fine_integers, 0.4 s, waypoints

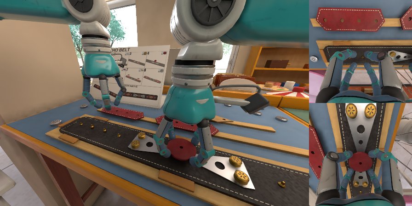R 337 -6 899, 0 0 -100, -57 82 0, 54, tips 0 -33 123, 34 0 123, 0 34 123, -34 0 123. L 408 201 947, 0 0 -100, 57 -82 0, 30, tips 0 22 123, 22 0 123, 0 -22 123, -22 0 124. Base. Camera 168 18 1060, 91 18 -38, 19 -98 0
33656,-572,89876,-9428,29955,-18,5378,0,-3290,12272,3355,0,12286,0,3427,12291,-3389,0,12304,40826,20140,94718,-29965,-9417,5,2981,0,2151,12332,2165,0,12296,0,-2170,12320,-2189,0,12353,0,0,0

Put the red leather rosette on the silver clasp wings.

33649,-679,89037,-9429,29953,-19,3910,0,-2951,12140,2813,0,12141,0,2825,12149,-2760,0,12141,40832,20137,94716,-29965,-9418,5,2995,0,2104,12336,2176,0,12292,0,-2106,12306,-2202,0,12349,0,0,-1
